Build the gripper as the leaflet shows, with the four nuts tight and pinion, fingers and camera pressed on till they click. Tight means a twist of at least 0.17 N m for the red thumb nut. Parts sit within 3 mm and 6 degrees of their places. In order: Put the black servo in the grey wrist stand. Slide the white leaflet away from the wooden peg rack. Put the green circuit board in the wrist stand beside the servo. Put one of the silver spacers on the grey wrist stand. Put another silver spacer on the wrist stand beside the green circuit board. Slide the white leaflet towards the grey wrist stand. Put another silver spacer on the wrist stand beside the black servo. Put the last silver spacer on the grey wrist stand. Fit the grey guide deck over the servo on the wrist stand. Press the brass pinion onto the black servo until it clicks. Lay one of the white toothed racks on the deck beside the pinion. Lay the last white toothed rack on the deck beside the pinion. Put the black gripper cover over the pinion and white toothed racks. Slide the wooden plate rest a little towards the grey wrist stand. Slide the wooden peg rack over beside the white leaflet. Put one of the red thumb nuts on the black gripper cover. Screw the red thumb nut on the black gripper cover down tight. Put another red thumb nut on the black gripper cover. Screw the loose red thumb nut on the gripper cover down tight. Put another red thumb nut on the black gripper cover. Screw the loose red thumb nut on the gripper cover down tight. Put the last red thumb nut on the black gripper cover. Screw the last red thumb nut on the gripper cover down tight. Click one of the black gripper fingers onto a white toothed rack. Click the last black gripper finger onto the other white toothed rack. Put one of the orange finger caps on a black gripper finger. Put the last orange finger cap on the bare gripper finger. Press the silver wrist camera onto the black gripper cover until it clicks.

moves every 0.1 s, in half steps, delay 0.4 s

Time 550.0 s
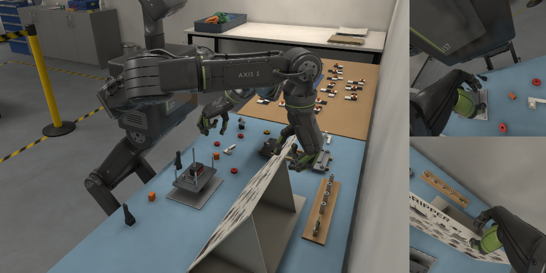C530 R542604396457587524576549459030t515524624i524569625m506569625r490540567l479539560e467552386 L502631479501600501600499494036t515479624i523428625m506427625r490460566l479461559e557613532

Rt500504500i500496500m500496500
hold
Ri500495500m500496500
Rt500503500i500495500m500496500
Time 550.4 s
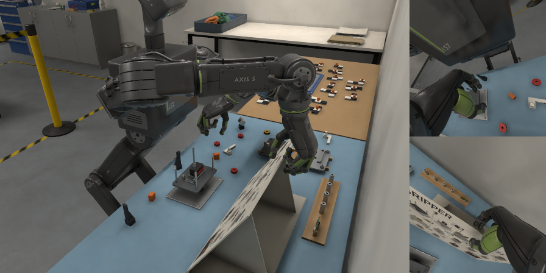C530 R540606396457587524577549459030t515524624i524569625m506569625r490540567l479539560e466552386 L502631479501600501600499494036t515479624i523428625m506427625r490460566l479461559e557613532

Rt500503500i500495500m500496500
Ri500495500m500496500
Rt500503500i500495500m500496500
Rt500503500i500495500m500496500
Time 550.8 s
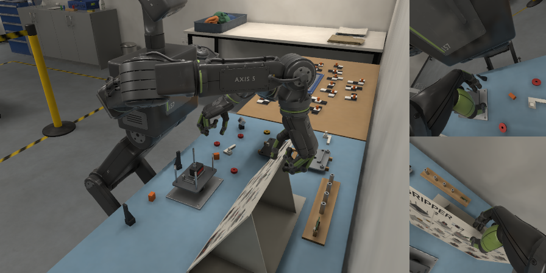C530 R540606396457587524577549459021t515528624i524564625m506565625r490540567l479539560e466552386 L502631479501600501600499494036t515479624i523428625m506427625r490460566l479461559e557613532

Rt500503500i500495500m500496500
Rt500504500i500495500m500496500
Ri500495500m500496500
Rt500504500i500496500m500496500
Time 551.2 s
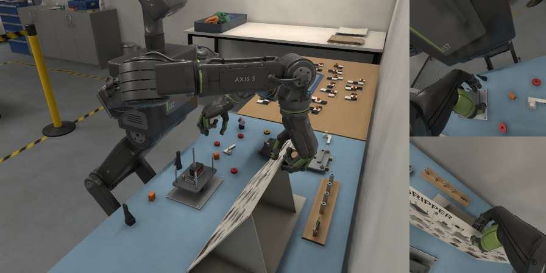C530 R540606396457587524577549459012t515531624i524558625m506559625r490540567l479539560e466552386 L502631479501600501600499494036t515479624i523428625m506427625r490460566l479461559e557613532

Rt500504500i500499499m500496500
Rt500504500m500496500
Rt500501500i500499499m500499500
Rt500505498i499495499m500498498r500500499l500500499
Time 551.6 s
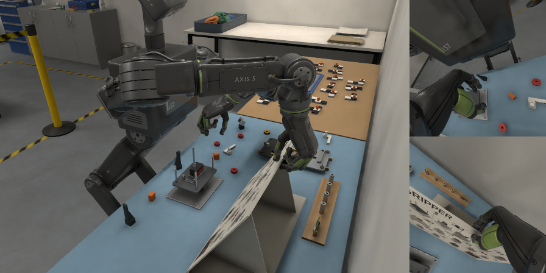C530 R541606396457587524577549459003t515535624i524553626m506555625r490540567l479539560e466552386 L502631479501600501600499494036t515479624i523428625m506427625r490460566l479461559e557613532

Rt501511496i498491498m500495497r500500497l501500497
Rt501516494i497490497m500493496
Rr500500497
Ri497490496m499493497r500500497l501500497
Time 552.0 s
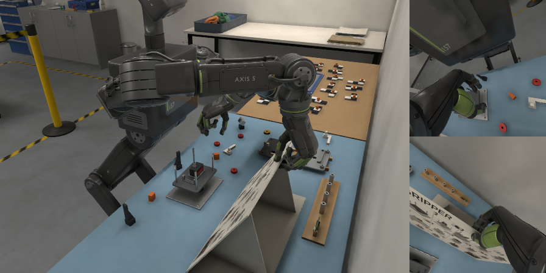C530 R541606396457587524577549459001t515537624i524553625m506553625r490540567l479539560e466552386 L502631479501600501600499494036t515479624i523428625m506427625r490460566l479461559e557613532

R499496502r500500497
R498494499t502516494r500500497
R495492496r500500497l500500498e501492504
R492492491500502500500
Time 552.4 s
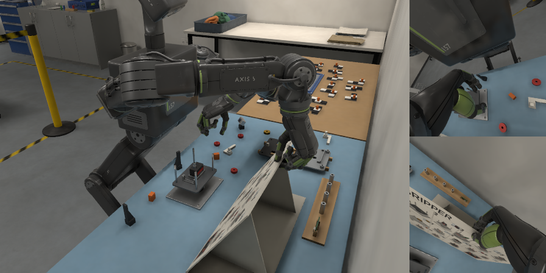C530 R541606396457587524577549459000t515538624i523551626m507552624r490540563l479539557e466552386 L502631479501600501600499494036t515479624i523428625m506427625r490460566l479461559e557613532

R492494491r500501497l500500498
R493496489
R493496489
R491496489499502502500i498491496r499501499l500501499
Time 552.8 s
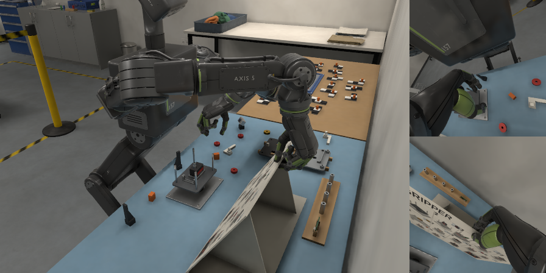C530 R540605395457587524576549458000t515538624i524551626m506551625r491540559l479539554e465551386 L502631479501600501600499494036t515479624i523428625m506427625r490460566l479461559e557613532

R491496489
R492496487
R490496486r500501499l500501499
R490496486500502500500
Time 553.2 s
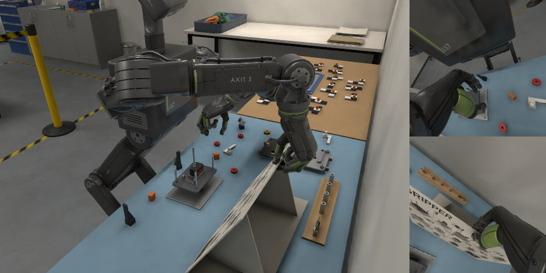C530 R538605392457587525576550457000t515538624i524551626m506551625r490541558l479539552e464552385 L502631479501600501600499494036t515479624i523428625m506427625r490460566l479461559e557613532

R490496486
R490496484m500494497r500502499l500501499
R488496484500502500500
R488498484
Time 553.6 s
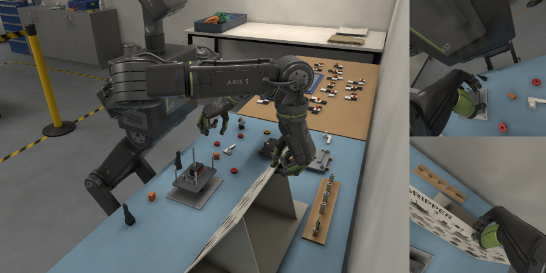C530 R537605389457587525575550457000t515538624i524551625m506551625r490542557l478541551e462553384 L502631479501600501600499494036t515479624i523428625m506427625r490460566l479461559e557613532

R488498484498502499500
R488496484
R488496484500502500500
R487496481
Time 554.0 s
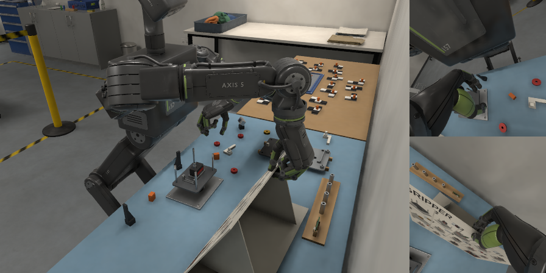C530 R534605385457587526574550456000t516538624i524551625m506551625r490543556l478542551e460553382 L502631479501600501600499494036t515479624i523428625m506427625r490460566l479461559e557613532

R487496481500502500500
R487496481e492498498
R488496479500502500500
R488496479
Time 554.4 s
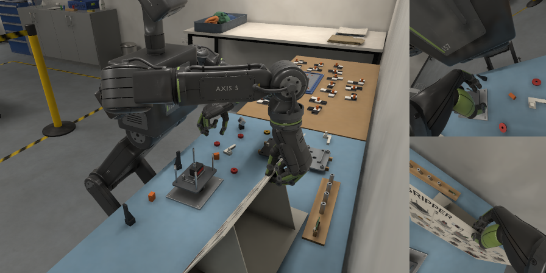C530 R532605380458587526574550454000t516538624i524551625m506551625r490543556l478542550e458554381 L502631479501600501600499494036t515479624i523428625m506427625r490460566l479461559e557613532

R486496479500502500500
R486496479
R485496481500502500500
R487496481
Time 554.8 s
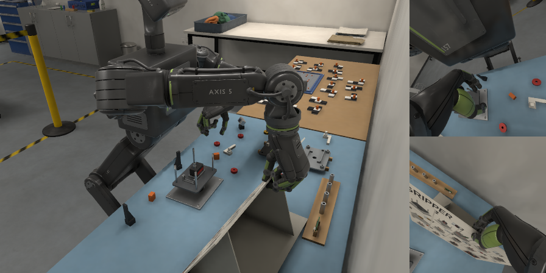C530 R530605375458587527573550453000t516538624i524551625m506551625r490543556l478542550e456555380 L502631479501600501600499494036t515479624i523428625m506427625r490460566l479461559e557613532

R488496479498502499500
R488496479
R488496479500502500500
R487496481
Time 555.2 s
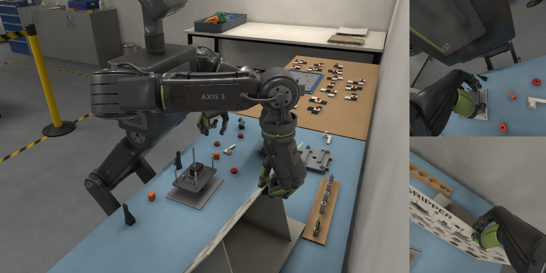C530 R527605370459587528572550452000t516538624i524551625m506551625r490543556l478542550e453556379 L502631479501600501600499494036t515479624i523428625m506427625r490460566l479461559e557613533

R487496481500502500500
R487496481
R487496481499502502500e497498501
R488496484499502502500e499496502
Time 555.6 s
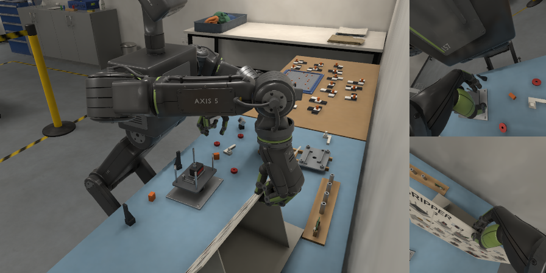C530 R524605365460587528572549451000t516538624i524551625m506551625r490543556l478542550e452557378 L502631479501600501600499494036t515479624i523428625m506427625r490460566l479461559e557613533

R490494484500502500500
R488496484500502500500
R488496486500502500500
R490496486
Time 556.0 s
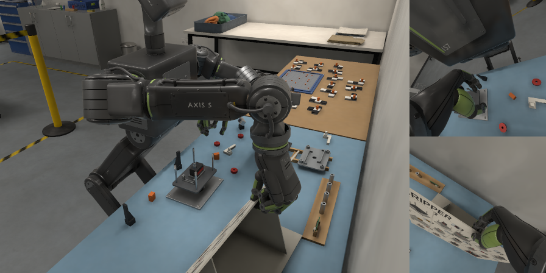C530 R522605360460587529571550450000t516538624i524551625m506551625r490543556l478542550e450557378 L502631479501600501600499494036t515479624i523428625m506427625r490460566l479461559e557613533

R490496486498502499500
R490496486
R492496487500502500500
R491496489
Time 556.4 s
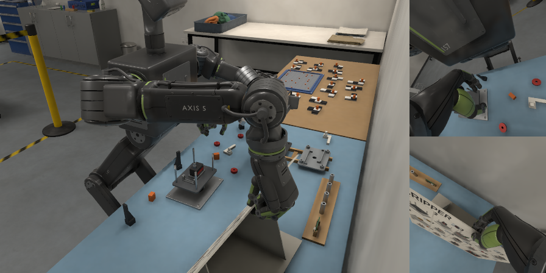C530 R519605356460587530570550449000t516538624i524551625m506551625r490543556l478542550e449558377 L502631479501600501600499494036t515479624i523428625m506427625r490460566l479461559e557613533

R491496489
R491496489500502500500
R493496489
R492496491
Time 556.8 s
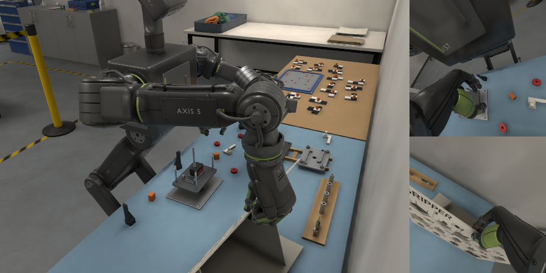C530 R518605353461587530569550448000t516538624i524551625m506551625r490543556l478542550e449558376 L502631479501600501600499494036t515479624i523428625m506427625r490460566l479461559e557613533

R492496491
R492498491
R495500496
R497500501500502500500
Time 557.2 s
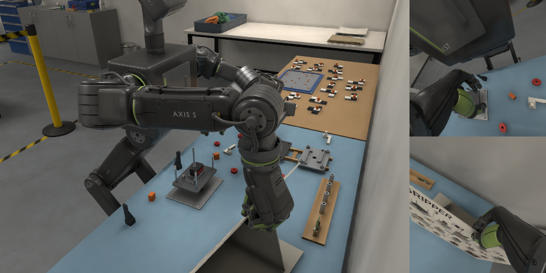C530 R516605349461587531569550447000t516538624i524551625m506551625r490543556l478542550e448559376 L502631479501600501600499494036t515479624i523428625m506427625r490460566l479461559e557613533

hold
R499498504
hold
hold
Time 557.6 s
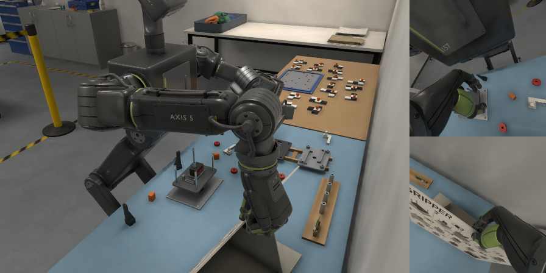C530 R515605348461587531569550447000t516538624i524551625m506551625r490543556l478542550e448559376 L502631479501600501600499494036t515479624i523428625m506427625r490460566l479461559e557613533

Rt502513496i498494498m499496498
Rt501504499i499498499m500498499
Rt500499500i500501500m500501500
Rt500497500i500503500m500503500
Rt500495500i500505500m500505500
R499498504t500484500i500518500m500518500r500498504l500498504
Rt500489500i500518499m500517500l500499503
Ri499512499m500512500r500498507l501498506
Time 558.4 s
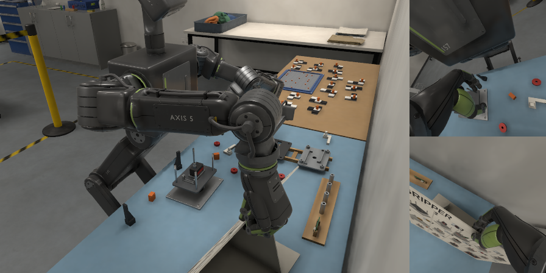C530 R515605348461587531568550447001t516537624i524553626m506552625r490543556l478542550e448559376 L502631479501600501600499494036t515479624i523428625m506427625r490460566l479461559e557613533

Ri499503500m500503500r500499504l501499502
Rr500500504l501498503
R499494502t499500500m500499500r500500502l501499503
R504486499r500500502
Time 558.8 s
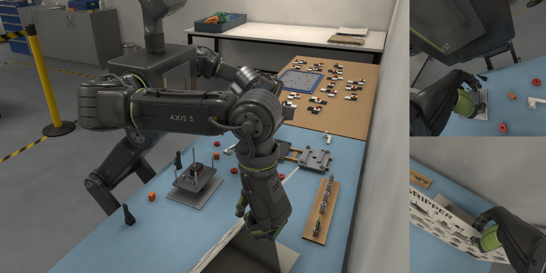C530 R515606348461587531568550447029t516525624i524569625m506569625r490542559l478540553e448560376 L502631479501600501600499494036t515479624i523428625m506427625r490460566l479461559e557613533

R509476497r500500502
R513466493
R513462492r500499501l500501501
R513466492r500499501
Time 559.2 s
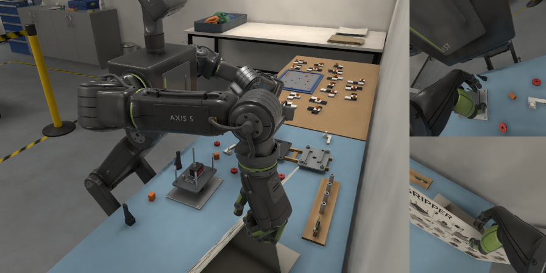C530 R515605348461587531568550447030t515524624i523570626m506570625r490541564l479538558e449559376 L502631479501600501600499494036t515479624i523428625m506427625r490460566l479461559e557613533

R511472493
R505482497
hold
hold
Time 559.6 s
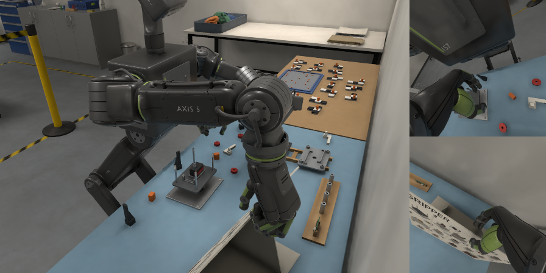C530 R518598345461587531568550447030t515524624i523570626m506569625r490541566l479539559e456557379 L502631479501600501600499494036t515479624i523428625m506427625r490460566l479461559e557613533

hold
hold
hold
hold
hold
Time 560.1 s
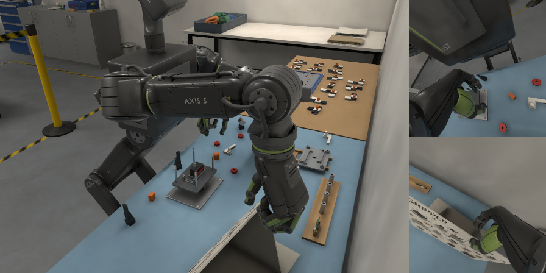C530 R520596344461587531568550447030t515524624i523570626m506569625r490540566l479539560e458557380 L502631479501600501600499494036t515479624i523428625m506427625r490460566l479461559e557613533

hold
L499498504
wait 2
R510490516498500499500t500504500i500494500m500495500e508490509
R523482528
R537474543497498497500t500504500i500494500m500495500 L501498504
R549470557495496494500t500504500m500497500
R560472569493496489500t500502500i500498500m500499500
R566478575492496487500t501507499i500496499m500496499r500500498l500500499e519478519
